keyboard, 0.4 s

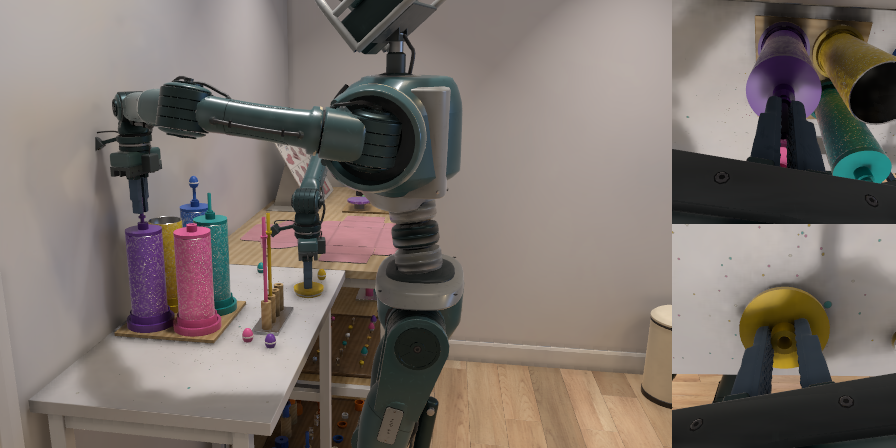R -71 556 1548, 0 100 0, -7 0 100, 20. L -412 311 1332, 1 100 0, 34 0 94, 7. Base. Camera 587, 0 25 97, 100 0 0

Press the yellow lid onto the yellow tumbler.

R> x11 L> f15 x7
